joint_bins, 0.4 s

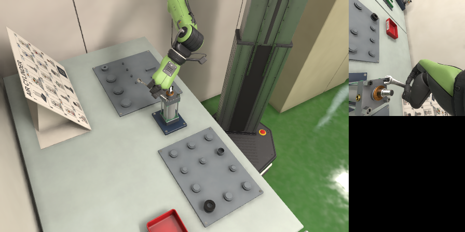R joints -18 47 110 -69 29, 385 -479 185, -13 -50 -85, 97 -25 0, 0, tips 18 39 104, 19 54 108, 7 45 65, -10 42 58. Torso joints 940. Base. Camera 1066 -390 881, -64 -1 -77, -6 100 3

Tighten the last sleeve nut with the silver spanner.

128 128 128 124 135 0 128 128 128 128 128 128 128 128 128 128 128 128 128 128 128 128
